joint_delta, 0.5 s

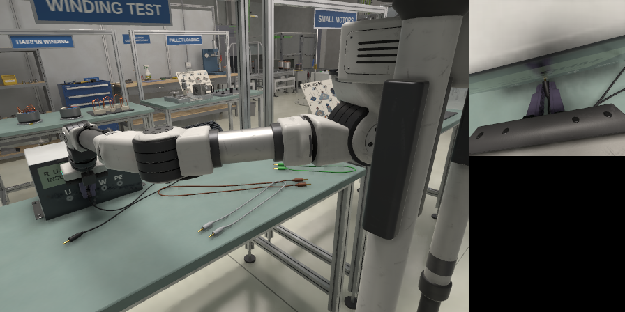R joints -60 87 91 55 -91 -63 7, 895 365 60, 41 0 -91, -1 -100 0, 12. Torso joints 670. Base. Camera -5 483 442, 74 -57 -34, -62 -78 -5

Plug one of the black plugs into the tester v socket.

R524496494462498503516489 B500500500
